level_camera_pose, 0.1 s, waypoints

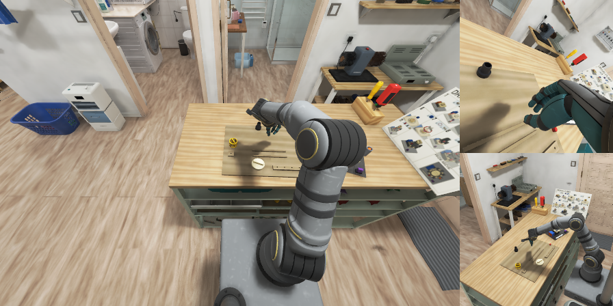R 195 547 533, 0 100 1, 83 0 56, 14, tips 13 26 105, 20 52 105, 5 53 105. Base. Head 0 53. Camera 675, 0 80 60, 100 0 0
R549637383500600501583500556014t500500500i500500500m500500500 B500500500 E500500

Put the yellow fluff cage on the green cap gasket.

R528640386500600501584499554013t500501499i500501500 B500501500 E501500
